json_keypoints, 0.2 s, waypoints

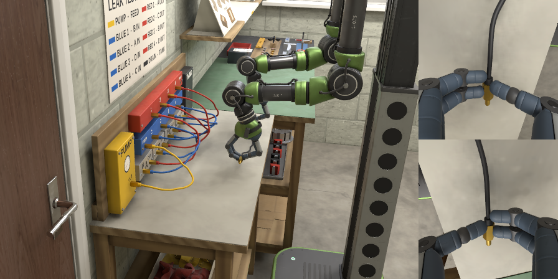R 377 -137 899, 15 1 -99, 99 1 15, 4, tips 0 -10 126, 12 11 130, -12 12 130. L 375 219 897, 18 0 -98, -98 3 -18, 4, tips 0 10 126, 12 -10 131, -12 -12 130. Base. Camera 212 1700 1614, 17 -90 -40, -98 -19 2
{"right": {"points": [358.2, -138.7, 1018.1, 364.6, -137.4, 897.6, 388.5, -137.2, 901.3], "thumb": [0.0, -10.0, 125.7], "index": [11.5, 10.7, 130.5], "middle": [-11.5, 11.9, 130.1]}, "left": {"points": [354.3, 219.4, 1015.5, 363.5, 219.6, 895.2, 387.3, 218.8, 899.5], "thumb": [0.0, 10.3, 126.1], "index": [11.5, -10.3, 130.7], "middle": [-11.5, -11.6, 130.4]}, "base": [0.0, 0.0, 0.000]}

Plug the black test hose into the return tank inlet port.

{"right": {"points": [357.1, -139.3, 1020.0, 369.2, -137.6, 900.2, 388.9, -137.2, 903.9], "thumb": [0.0, -2.2, 121.6], "index": [11.5, 1.7, 125.0], "middle": [-11.5, 2.8, 125.0]}, "left": {"points": [353.1, 219.5, 1017.7, 365.7, 219.2, 898.0, 385.3, 218.2, 901.7], "thumb": [0.0, 1.3, 121.4], "index": [11.5, -0.5, 125.1], "middle": [-11.5, -1.8, 124.7]}}
